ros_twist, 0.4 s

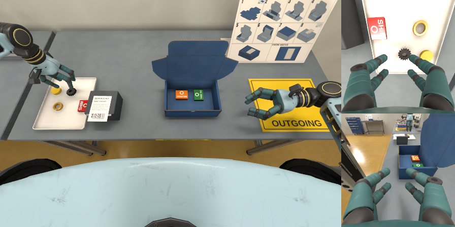R 358 -300 940, 0 94 -34, 100 0 0, 32, tips 19 -24 131, 19 24 131, -19 24 131, -19 -24 131. L 485 456 911, 0 -1 -100, 0 100 -1, 43, tips 19 30 131, 19 -30 131, -19 -30 131, -19 30 131. Base. Head 0 66. Camera 112 0 1419, 41 0 -91, 0 -100 0

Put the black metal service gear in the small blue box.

right_twist: {linear: {x: 0.000, y: 0.000, z: 0.000}, angular: {x: 0.00, y: 0.00, z: 0.00}}
right_gripper: {position: 0.031}
right_thumb: {thumb_x: 0.000, thumb_y: 0.000, thumb_z: 0.000}
right_index: {index_x: 0.000, index_y: 0.000, index_z: 0.000}
right_middle: {middle_x: 0.000, middle_y: 0.000, middle_z: 0.000}
right_ring: {ring_x: 0.000, ring_y: 0.000, ring_z: 0.000}
left_twist: {linear: {x: 0.005, y: 0.023, z: -0.010}, angular: {x: 0.00, y: 0.00, z: 0.00}}
left_gripper: {position: 0.043}
left_thumb: {thumb_x: 0.000, thumb_y: 0.000, thumb_z: 0.000}
left_index: {index_x: 0.000, index_y: 0.000, index_z: 0.000}
left_middle: {middle_x: 0.000, middle_y: 0.000, middle_z: 0.000}
left_ring: {ring_x: 0.000, ring_y: 0.000, ring_z: 0.000}
cmd_vel: {linear: {x: 0.000, y: 0.000}, angular: {z: 0.000}}
head: {pan: 0.00, tilt: 0.00}
